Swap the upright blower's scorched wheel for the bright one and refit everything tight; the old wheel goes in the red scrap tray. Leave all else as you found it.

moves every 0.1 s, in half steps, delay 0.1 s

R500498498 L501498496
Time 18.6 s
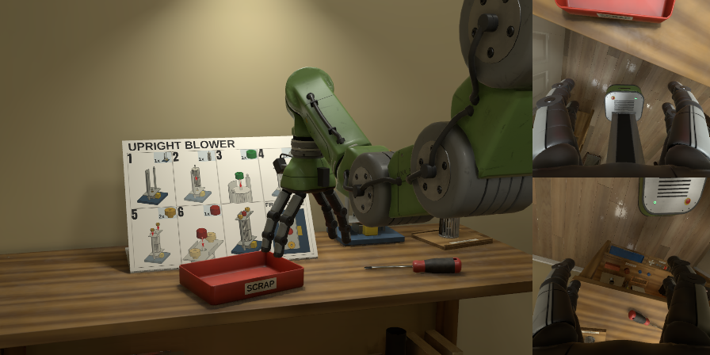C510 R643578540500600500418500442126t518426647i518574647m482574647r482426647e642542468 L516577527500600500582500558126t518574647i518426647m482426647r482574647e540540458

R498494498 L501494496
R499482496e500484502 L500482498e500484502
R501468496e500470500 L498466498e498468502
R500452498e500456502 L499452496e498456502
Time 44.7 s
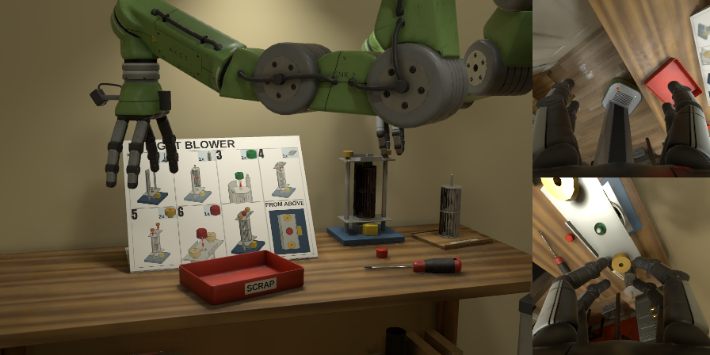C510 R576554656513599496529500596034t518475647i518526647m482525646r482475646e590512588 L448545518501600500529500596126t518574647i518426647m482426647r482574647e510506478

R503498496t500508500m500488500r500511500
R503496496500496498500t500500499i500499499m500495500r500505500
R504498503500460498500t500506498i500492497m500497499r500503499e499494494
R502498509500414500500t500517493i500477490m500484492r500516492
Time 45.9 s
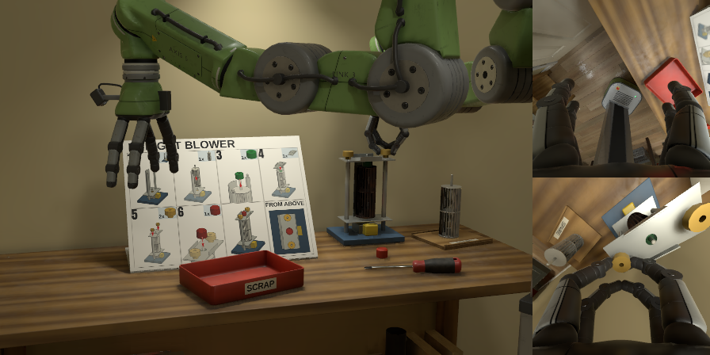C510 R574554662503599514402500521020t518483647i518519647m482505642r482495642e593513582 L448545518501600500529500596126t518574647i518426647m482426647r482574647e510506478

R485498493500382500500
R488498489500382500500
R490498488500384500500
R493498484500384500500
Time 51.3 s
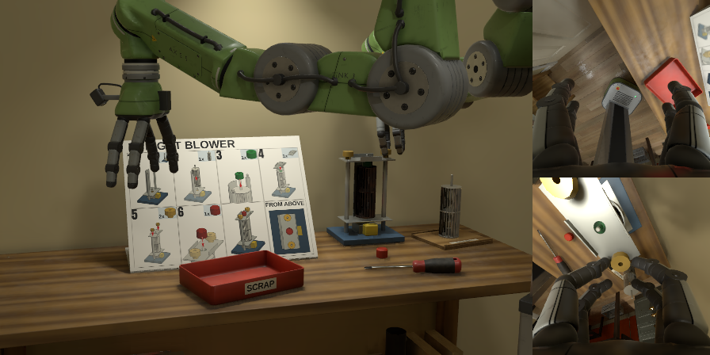C510 R576554656514599496529500596023t518480647i518520647m482519646r482482647e590512588 L448545518501600500529500596126t518574647i518426647m482426647r482574647e510506478

R501496504500452500500t500507497i500490496m500492497r500509496
R502498511500406500500t500517491i500476488m500480490r500520489
R499498514500386500500t500526486i500464479m500470482r500530482
R496496511500384500500r500523486e505500483
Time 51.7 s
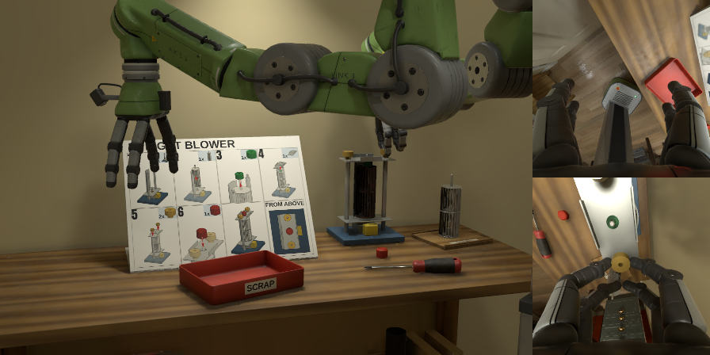C510 R577554658514599502482500598020t519481646i518518646m482506642r482495641e590513587 L448545518501600500529500596126t518574647i518426647m482426647r482574647e510506478

R492494509502384500500t500528486i500464480m500477487r500522487
R490494508502382500500
R487496506500382500500
R485496501500384500500
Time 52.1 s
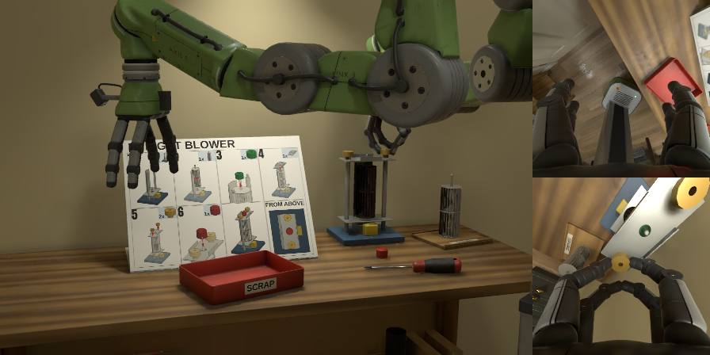C510 R575554662507599513412500547019t519482646i518517646m482506642r482496641e592514583 L448545518501600500529500596126t518574647i518426647m482426647r482574647e510506478

R486496499500384500500
R487496495500382500500
R487496491500382500500
R488496489500382500500e507474503
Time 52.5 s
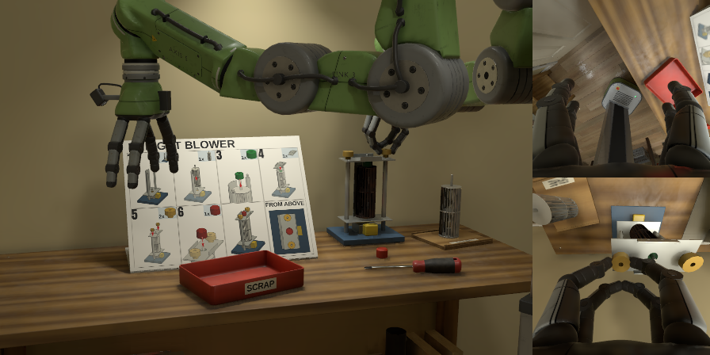C510 R571554662495599514408500461019t519482646i518518646m482506642r482496641e594513581 L448545518501600500529500596126t518574647i518426647m482426647r482574647e510506478

R489496486500382500500
R493496484500384500500
R495496483500384500500
R498496481500382498500
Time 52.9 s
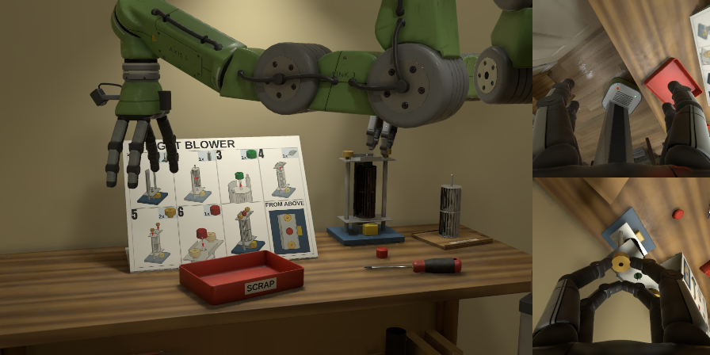C510 R568554660486599504472500404019t519483646i518518646m482506642r482496641e596508582 L448545518501600500529500596126t518574647i518426647m482426647r482574647e510506478

R501496482500382500500
R505496483500382500500
R509496483502382500500i500462479e493472517
R511496486502382500500e491488517
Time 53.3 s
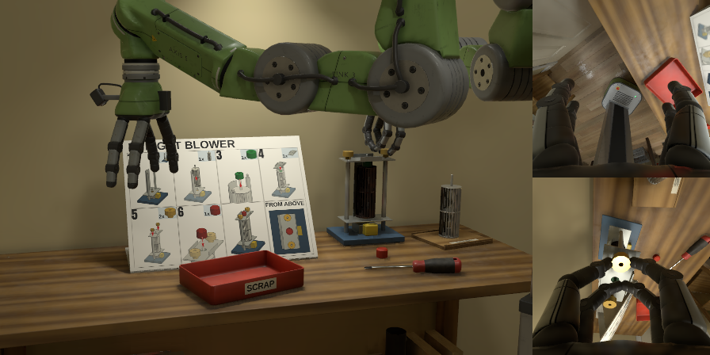C510 R569554655489599491566501425019t519483646i518518646m482506642r482496641e595499586 L448545518501600500529500596126t518574647i518426647m482426647r482574647e510506478

R514496490500382498500e489492516
R516496493500382498500e487492514
R515494497500382500500e488492508
R514496501500390500500e489492504
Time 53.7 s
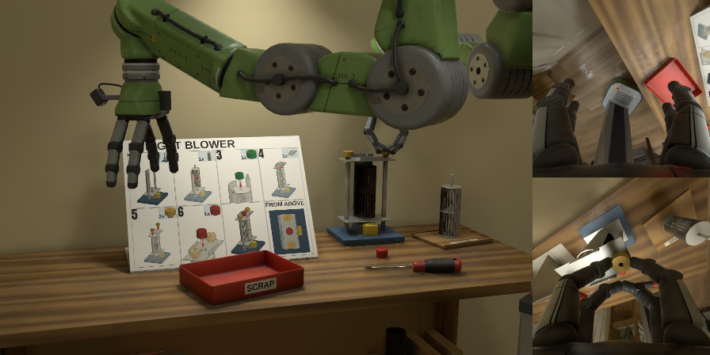C510 R572554654499599486600500493019t519483646i518518646m482506642r482496641e593498588 L448545518501600500529500596126t518574647i518426647m482426647r482574647e510506478

R510496502500430500500
hold
R500496498502496500500
hold
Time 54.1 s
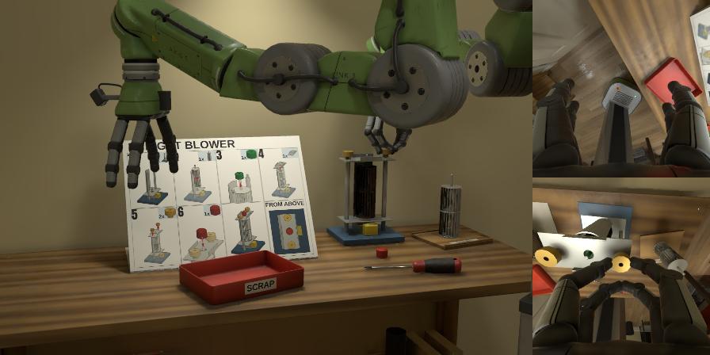C510 R573554654505599486594500534019t519483646i518518646m482506642r482496641e592496589 L448545518501600500529500596126t518574647i518426647m482426647r482574647e510506478

hold
Rt500520491i500470485m500483490r500517491
Rt500507497i500489496m500494497r500506497
Rt500499500i500501500m500501500r500499500
R498496498500508500500t500499500i500501500m500501500
R494496497500550500500t500499500i500501500m500501500r500499500
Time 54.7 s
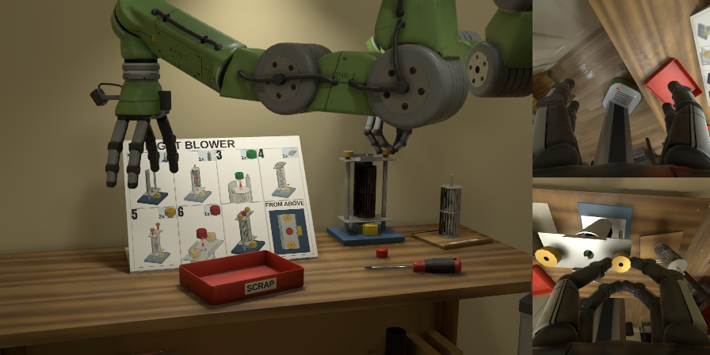C510 R573554654505599487594500534022t519481646i518519647m482507642r482494642e592496588 L448545518501600500529500596126t518574647i518426647m482426647r482574647e510506478

R489498496502594500500t500498500i500501500m500501500r500498500
R486498497502614500500t500494500i500504500m500508501r500492501
R486494499500616500500t500494500i500506499m500513502r500487503
R487492504500618502500t500497500i500504499m500513503r500486504
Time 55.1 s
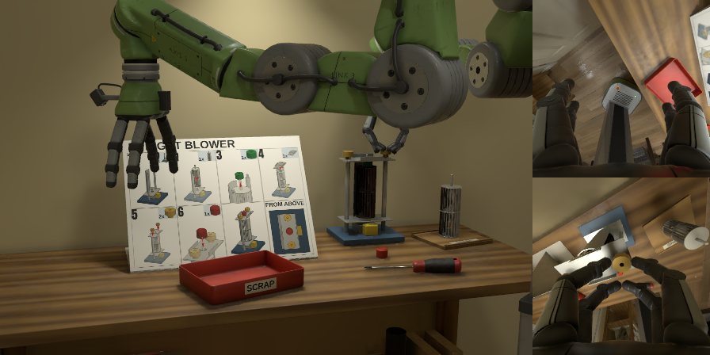C510 R571554654497599487597500476028t519478646i518522647m482510643r482491642e593501588 L448545518501600500529500596126t518574647i518426647m482426647r482574647e510506478

R491494506500618502500i500502500m500510503r500489503
R492496509500618500500m500506502r500493502
R494496511500618500500
R498498512500616502500i500499500
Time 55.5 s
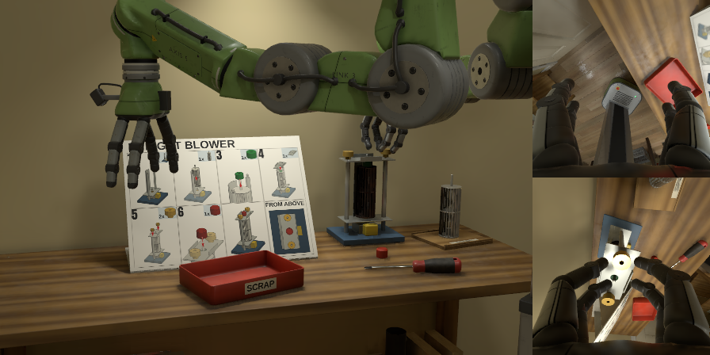C510 R568553657487599496532501405036t519475646i518526647m482524646r482476646e595513587 L448545518501600500529500596126t518574647i518426647m482426647r482574647e510506478

R502498513500616502500
R506498511500618500500m500501500
R508498510500618500500
R511498508500618500500
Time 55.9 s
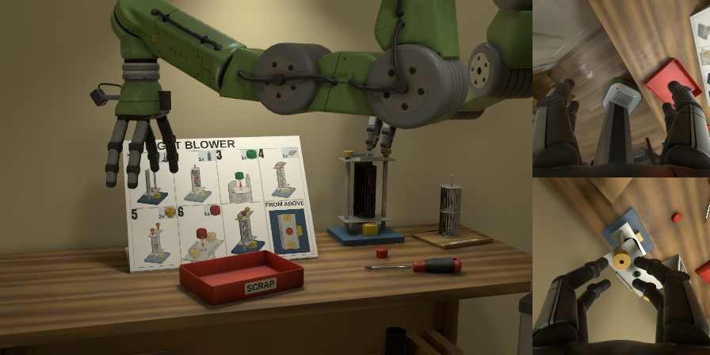C510 R569553660487599507456500410035t519475646i518526647m482525646r482475646e595518586 L448545518501600500529500596126t518574647i518426647m482426647r482574647e510506478

R513498507500618500500
R514498503500618500500
R515498499500618500500
R515498497500616500500
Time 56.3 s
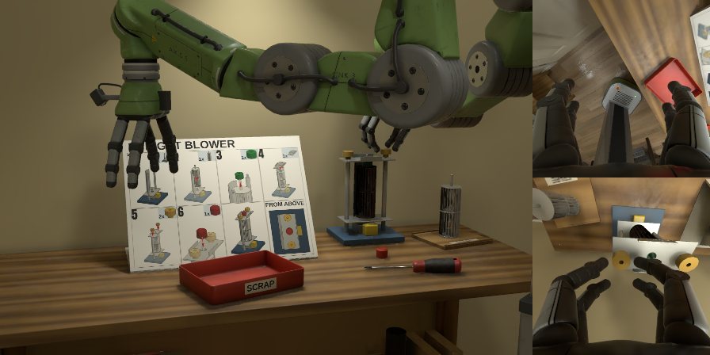C510 R572553662497599514402500478035t519475646i518526647m482525646r482475646e593522585 L448545518501600500529500596126t518574647i518426647m482426647r482574647e510506478

R515498495500616500500
R514498490502618500500
R513498486502618500500e490482508
R509500485500616500500e495468507
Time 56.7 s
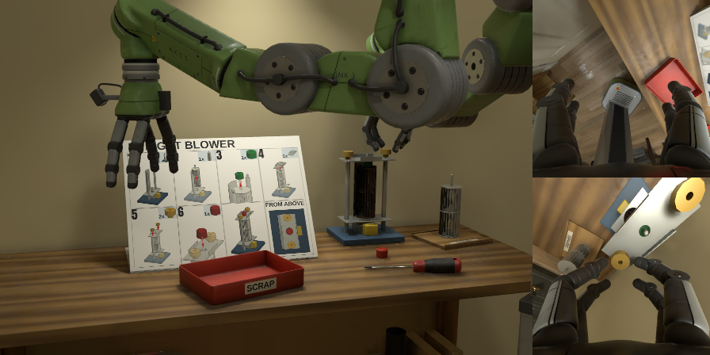C510 R575553661509599512422500562035t519475646i518526647m482525646r482475646e591521586 L448545518501600500529500596126t518574647i518426647m482426647r482574647e510506478

R507502483500616500500e497460507
R505502483500618500500e498460508
R501502482500610502500e500466508
R500500488502568500500e501480506
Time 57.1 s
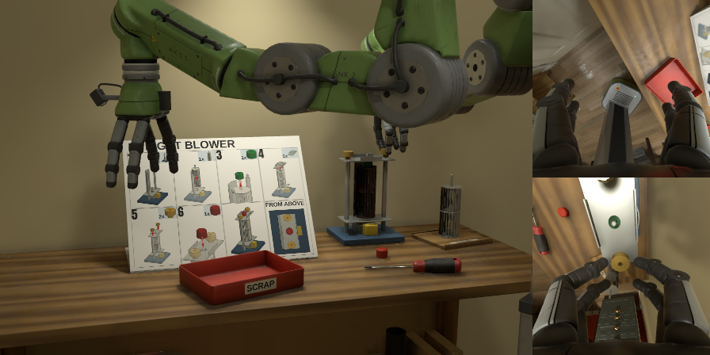C510 R577554658515599500499500600035t519475646i518526647m482525646r482475646e590514588 L448545518501600500529500596126t518574647i518426647m482426647r482574647e510506478

hold
R501498496500502500500
hold
Rt500502500i500497500m500498500r500502500
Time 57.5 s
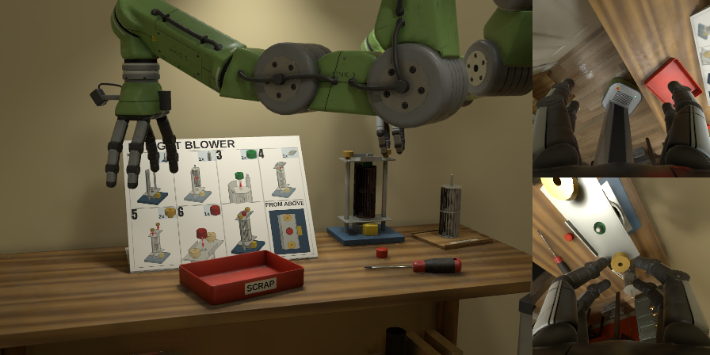C510 R576554656514599496529500596035t519475646i518526647m482525646r482475646e590511588 L448545518501600500529500596126t518574647i518426647m482426647r482574647e510506478

Rt500508500i500492500m500492500r500508500
Rt500511500i500488500m500489500r500511500
Rt500510500i500489500m500489500r500510500
R500498498500492500500t500506497i500491496m500493497r500507497
R503500505500452500500t500515492i500477488m500482490r500518490e499496494
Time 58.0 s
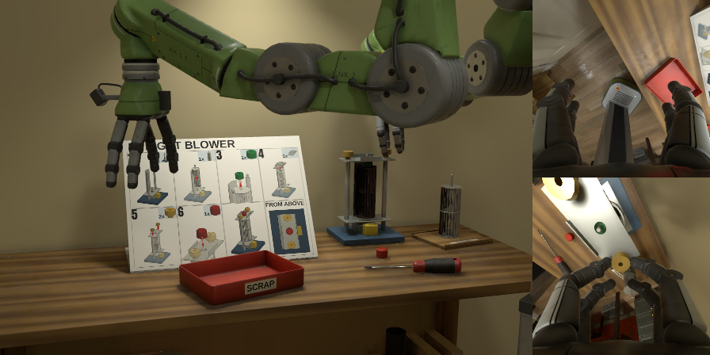C510 R576554656514599496529500596022t519481648i518519648m482516646r482485646e590511588 L448545518501600500529500596126t518574647i518426647m482426647r482574647e510506478

R502500511500408500500t500524486i500465478m500472482r500528482
R500496512500386500500t500525487i500466480m500477486r500523486
R496496511500382500500t500527487i500464480m500478488r500522488
R492496511500382500500
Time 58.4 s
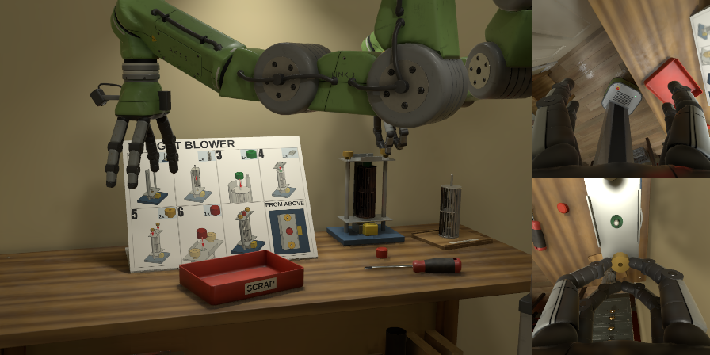C510 R577554659514599504471500596020t519482646i518517645m482505640r482495640e591511585 L448545518501600500529500596126t518574647i518426647m482426647r482574647e510506478

R490494508502384500500
R489494506502384500500e509494485
R485496501500382500500
R486496499500382500500
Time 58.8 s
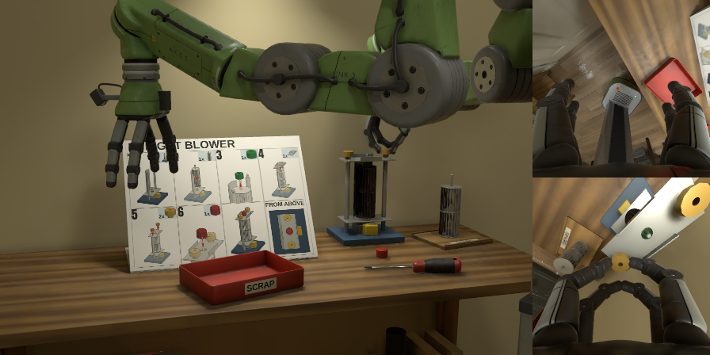C510 R574554662504599514404500527019t519482646i518517646m482505641r482495641e593512581 L448545518501600500529500596126t518574647i518426647m482426647r482574647e510506478

R487496495500384500500
R487496493500384500500
R488496489500382500500
R490496486500382500500
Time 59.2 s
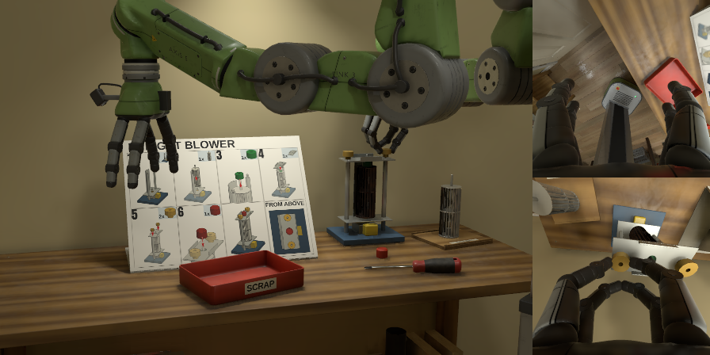C510 R570554662492599512418500442019t519482646i518518646m482505641r482495641e595509581 L448545518501600500529500596126t518574647i518426647m482426647r482574647e510506478

R493496484500382500500
R495496483500382500500
R499496484500382500500
R503496482500382500500
